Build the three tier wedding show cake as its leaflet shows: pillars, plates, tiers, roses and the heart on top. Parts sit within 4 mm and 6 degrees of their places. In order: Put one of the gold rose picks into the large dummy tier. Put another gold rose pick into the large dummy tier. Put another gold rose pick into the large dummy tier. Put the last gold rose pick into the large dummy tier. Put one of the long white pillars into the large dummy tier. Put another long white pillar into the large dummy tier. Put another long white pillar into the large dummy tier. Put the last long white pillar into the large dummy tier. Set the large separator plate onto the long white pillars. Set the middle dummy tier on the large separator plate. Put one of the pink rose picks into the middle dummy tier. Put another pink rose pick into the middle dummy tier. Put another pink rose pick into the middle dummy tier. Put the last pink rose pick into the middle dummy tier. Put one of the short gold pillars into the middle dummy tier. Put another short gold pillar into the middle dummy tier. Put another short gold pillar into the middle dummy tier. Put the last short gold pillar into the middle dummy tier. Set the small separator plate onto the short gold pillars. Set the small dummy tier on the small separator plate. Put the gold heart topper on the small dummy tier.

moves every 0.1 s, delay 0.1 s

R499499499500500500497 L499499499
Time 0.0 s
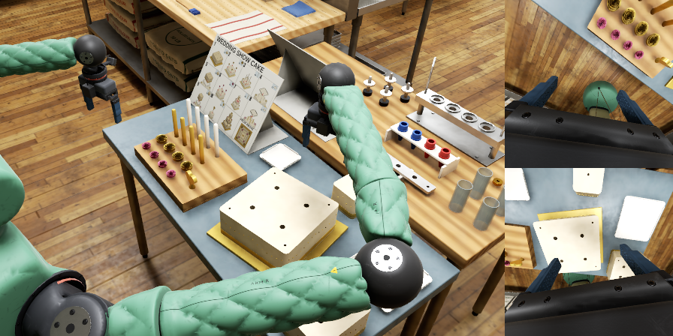C541 R551710502500600500583500444110e558673377 L388725564500600500583500444110e264688552

R493501502 L493499503500499500500
R484505508501502499492 L483498510500497500500
R472510516501503499500 L470498519500496500500
R462514521502503498494 L459499527500494500500
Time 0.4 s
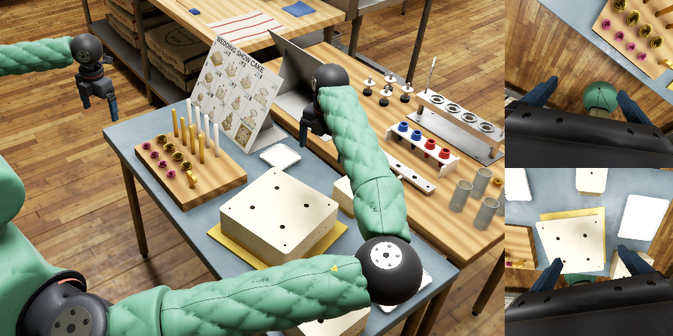C541 R547712505501600500582499443102e558673378 L384725567500600500584500447110e261689551

R456517525502504498500e495499533 L453500531500493500500e471509483
R454518526502505498495e494498535 L451499533500492500500e471508482
R454518527502505499500e493499538 L451498532501493500500e474509483
R456518526503504499494e492501539 L452498531501493500500e477509484
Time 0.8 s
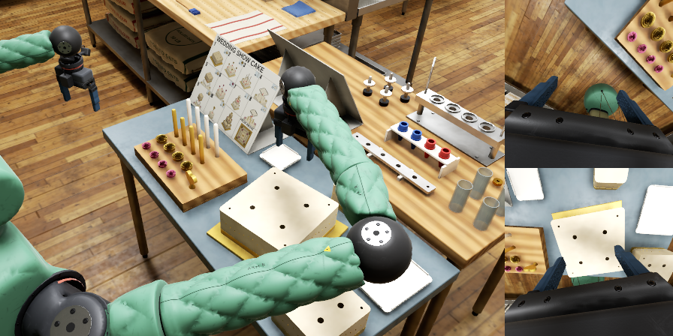C541 R529719515504600502578498438091e556672389 L365725580500600500589500455110e248693543

R456519525502504499500e491502540 L453498531500493500500
R455518526502504498495e489502542 L453497531500493500500
R456517526503504498500e488502542 L461498525501494501500
R454519526503505498494e486503544 L469498519501495501500
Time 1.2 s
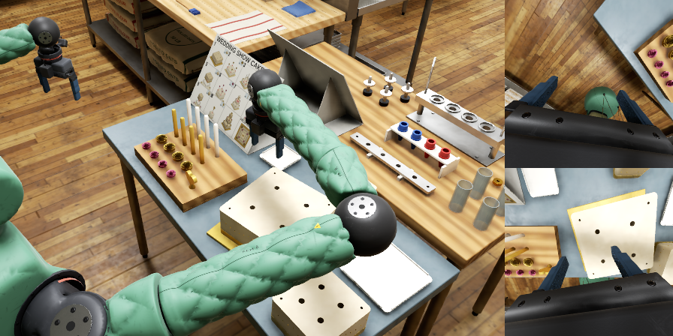C541 R509728528507600505574498433080e552671407 L344725595501600500594499465110e236697534

R455519525502505499500e484503546 L482498511
R456518525502504499495e482504546 L493498504
R455517526503504498500e480504547
R455518526503504498494e478505547
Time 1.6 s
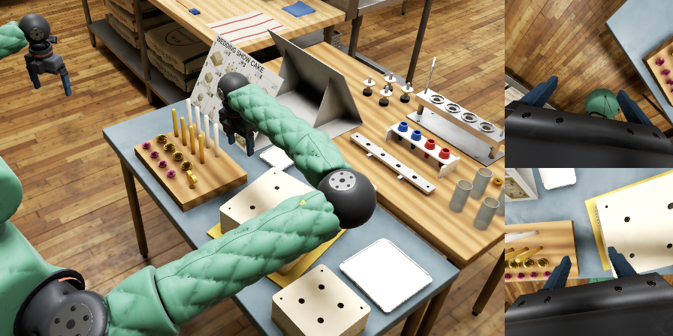C541 R492735538509599507570499429069e547671419 L339725598500600500594500467110e234697532

R455518525502504499500e476506547
R455518525502505499495 L500498498500499500500
R455517526503505498500
R454518526503504498492
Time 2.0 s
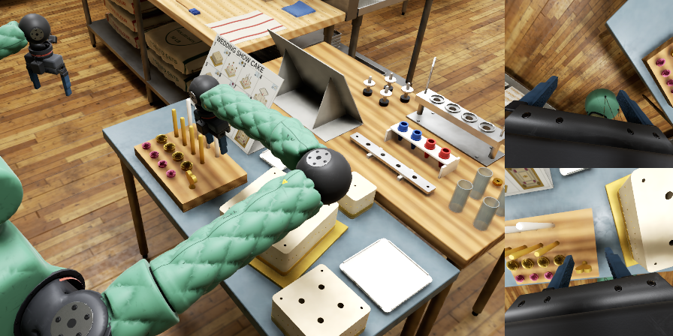C541 R473743549512599509565499424058e538672437 L339725598500600500595500468110e234698532

R456520525503505498500
R457522525503506498500e466511545
R463528521503505498500e468512540
R471535516
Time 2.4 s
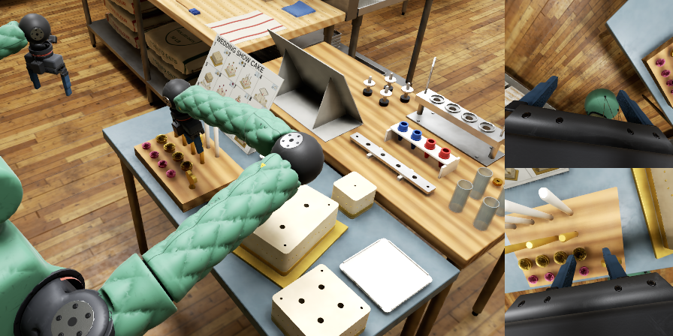C541 R455753560516598511559500419050e526675454 L339725598500600500595500468110e234697532

R482537509
R492531504
R498519500
hold
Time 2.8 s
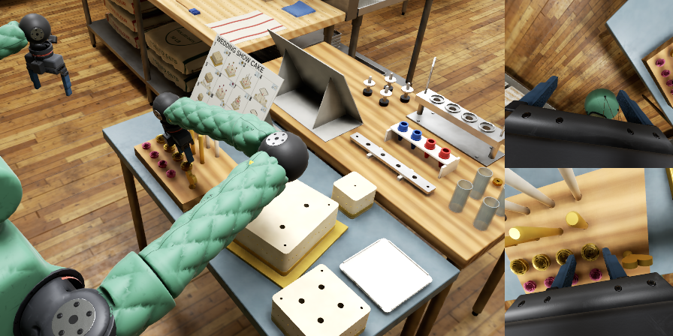C541 R449768564517598512558500419050e519683463 L339725598500600500595500468110e234697533

R500499498
hold
hold
hold
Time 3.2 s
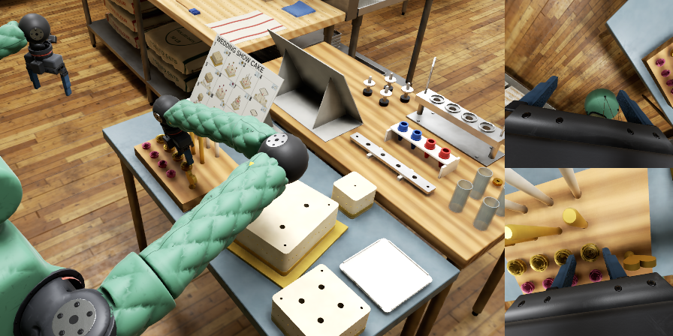C541 R448768564517598512558500419050e519683463 L339725598500600500595500468110e234697532

hold
R501497498 L501497498
L501496497
hold
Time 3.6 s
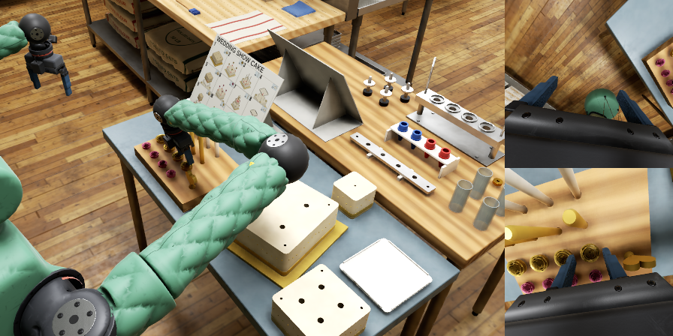C541 R449768564517598512558500419050e519683463 L339725598500600500595500468110e234697533

L501498498
hold
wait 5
R501506499
R501513499
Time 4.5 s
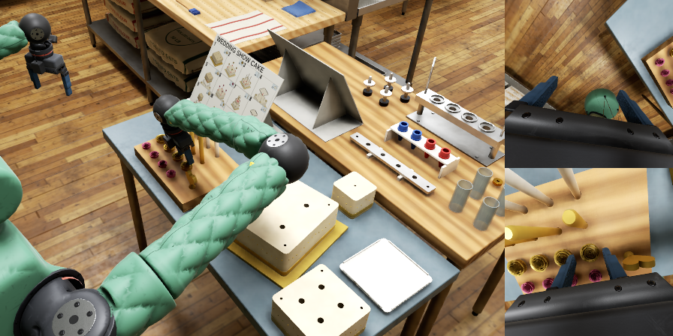C541 R449768564517598512558500419050e520683463 L339725598500600500595500468110e234697533

R501519499 L500498499
R501519498
R500516498
R500510499
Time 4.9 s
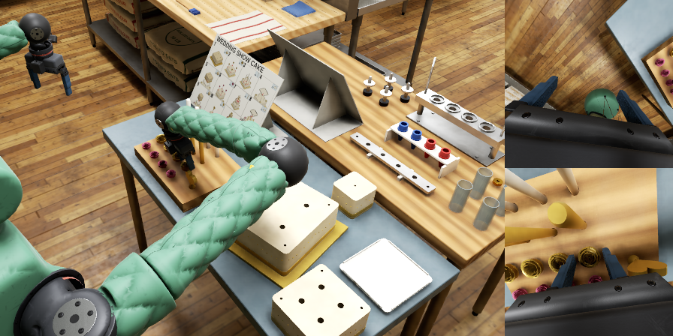C541 R449776563517598512558500419050e520687464 L339725598500600500595500468110e234697533

R500504499
hold
hold
R500499499500500500481
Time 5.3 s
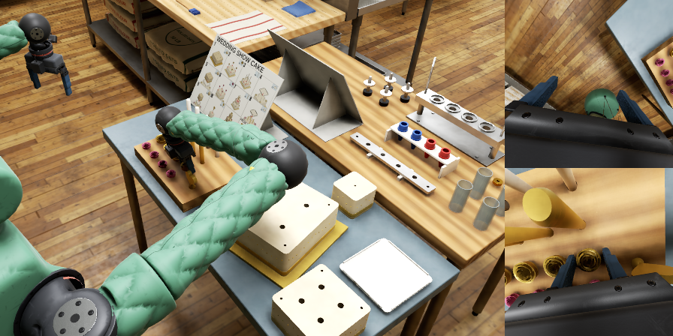C541 R449778564517598512558500419050e520688464 L339725598500600500595500468110e234697533

hold
hold
hold
R500492498
R500481498
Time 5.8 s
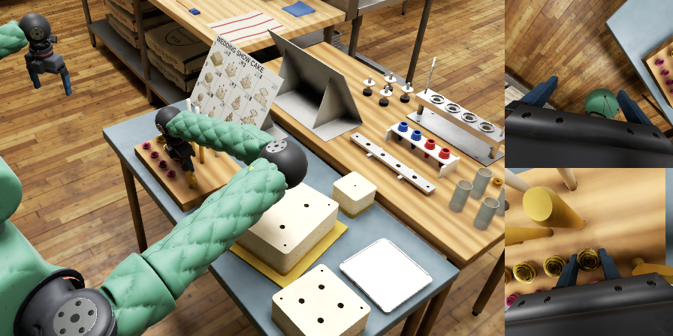C541 R449778564517598512558500419039e519688464 L339725598500600500595500468110e234697533

R501465498
R502452496
R508448489e503476491
R515451481e510476483
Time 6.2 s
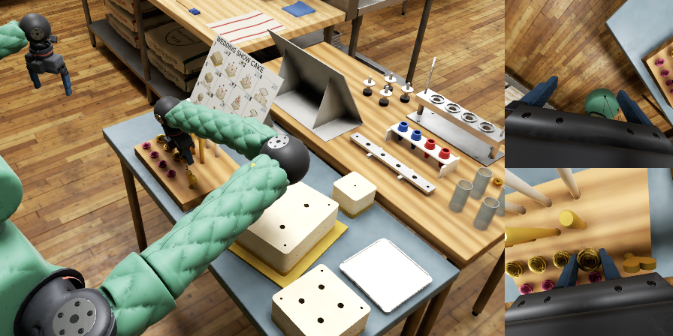C541 R450764563517598512558500419039e521679460 L339725598500600500595500468110e234697533

R523459471e518480474
R529472463e524488468
R534482457e529495462
R536489455e529498460
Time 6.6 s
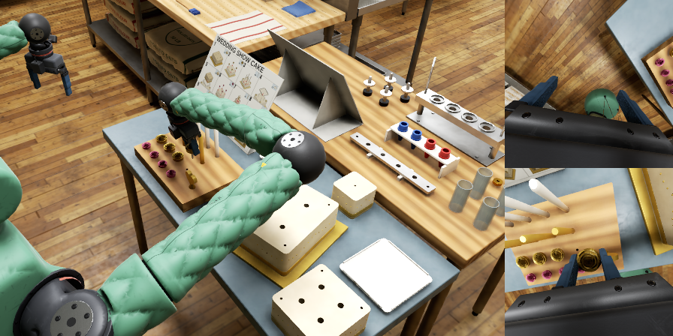C541 R458750553517598513558500419039e528672450 L339725598500600500595500468110e234697533

R535493455499500500500e527500460
R535493454e527501457
R535494454e525502456
R535495454e524503454
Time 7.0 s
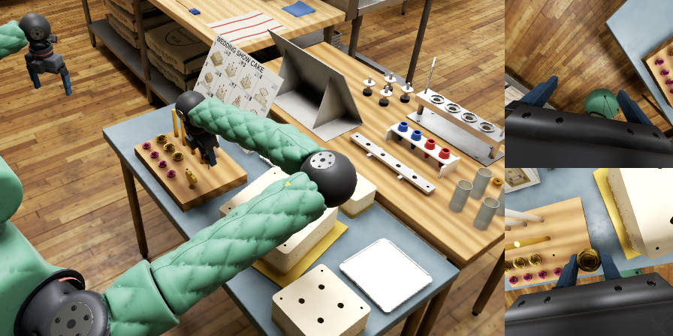C541 R472746535517598513558500419039e541671430 L339725598500600500595500468110e234697533

R535494455e522504453
R536493455e520506452
R535494455e518506450
R535494455e516506449
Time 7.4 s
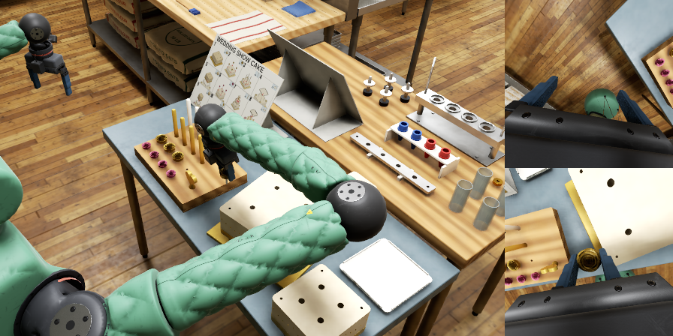C541 R487744516517598512558500419039e551671408 L339725598500600500595500468110e234697533

R535493455e514506447
R535493454
R536494454
R536494454
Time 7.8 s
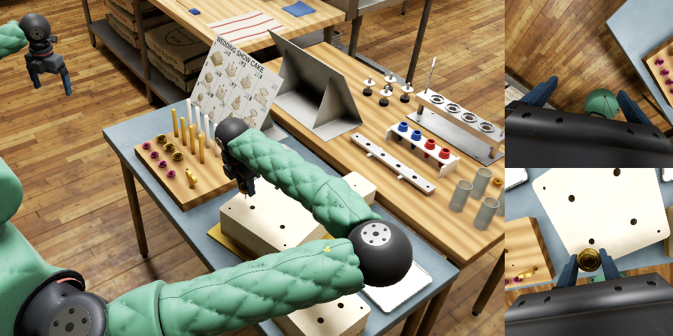C541 R501742499517598512558500419039e558674384 L339725598500600500595500468110e234698533

R536494454e505512443
R536494454e502512443
R534497456e500515446
R532504459e498518452
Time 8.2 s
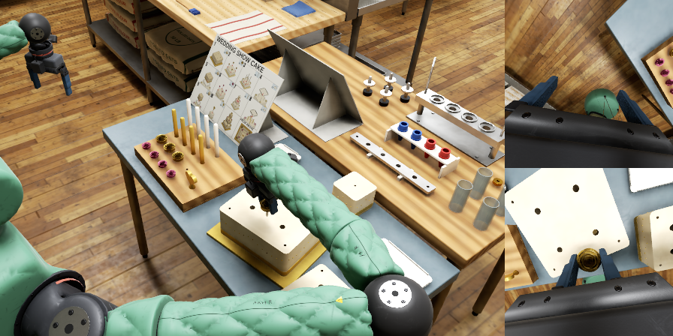C541 R516740480517598512559500419039e560679359 L339725598500600500595500468110e234697533

R525513468
R514520482
R506518492
hold
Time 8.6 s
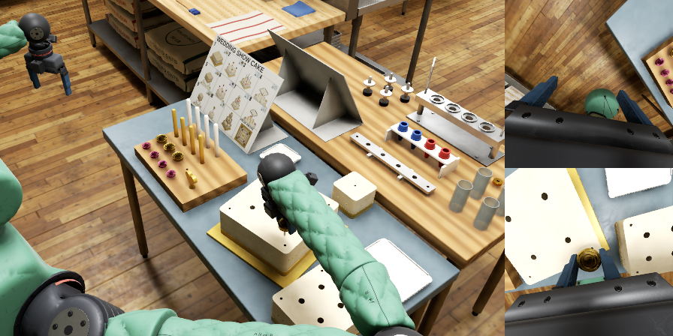C541 R526745467517598512558500419039e559686342 L339725597500600500595500468110e234698533

R500501499
hold
hold
hold
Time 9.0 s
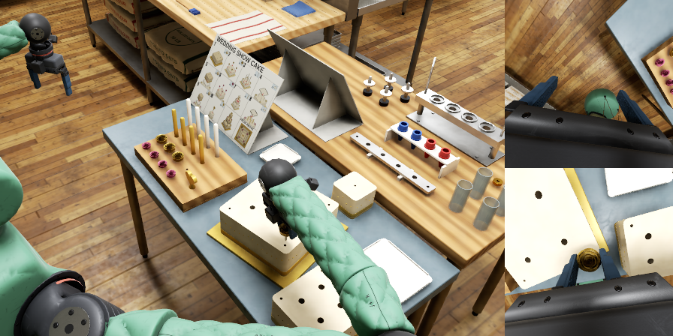C541 R526747467517598512558500419039e559687341 L339725598500600500595500468110e234698533

hold
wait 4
R500506499
R500513499
R500515499
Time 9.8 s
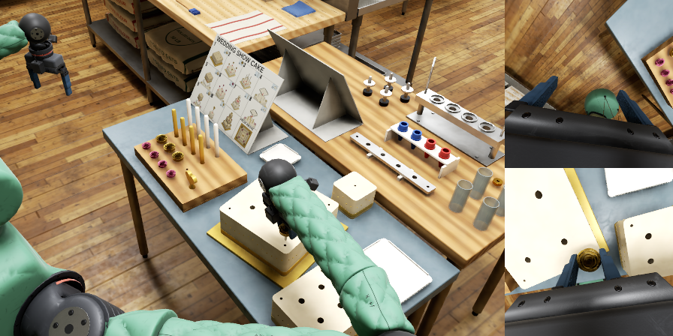C541 R526749467517598512558500419039e559688342 L339725598500600500595500468110e234698533

R500512498
R500513498
R500516498
R500515499
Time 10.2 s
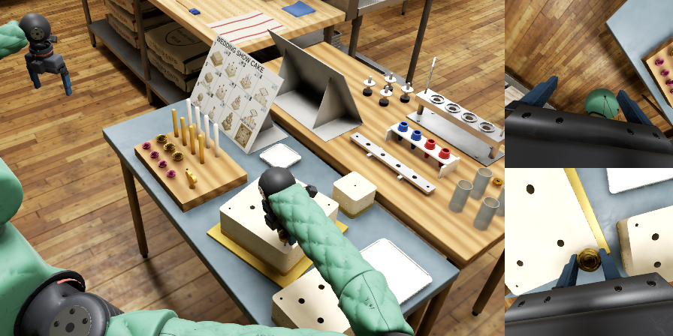C541 R526754467517598512558500419039e560690342 L339725598500600500595500468110e234697533

R500513499e501500507
R500507499
hold
hold
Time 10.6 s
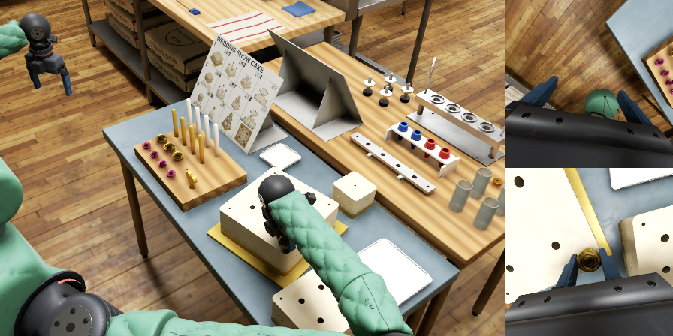C541 R526760467517598512558500419039e560690343 L339725598500600500595500468110e234698533

hold
hold
R500500499
hold
hold
R500500499500500500511
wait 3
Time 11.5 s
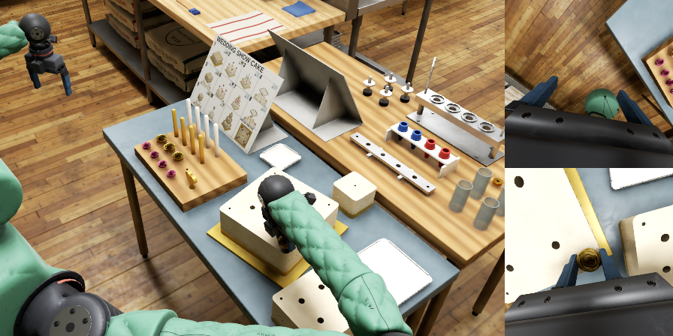C541 R526760467517598512558500419049e560690343 L339725598500600500595500468110e234698533

R500492498
R500480498
R495470505
R486466516
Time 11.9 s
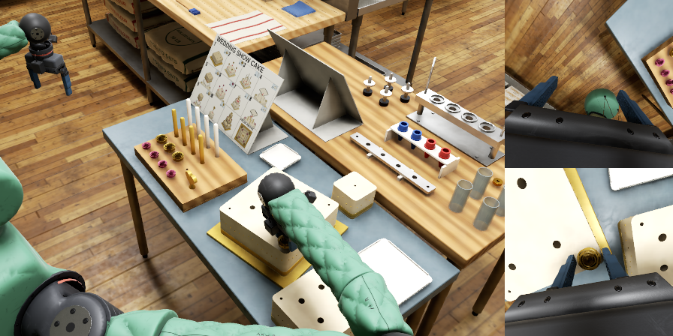C541 R526757467517598512558500419050e560690342 L339725598500600500595500468110e234698533

R477474529e503479544
R469488539e503479558
R465500544e501482566
R463505544
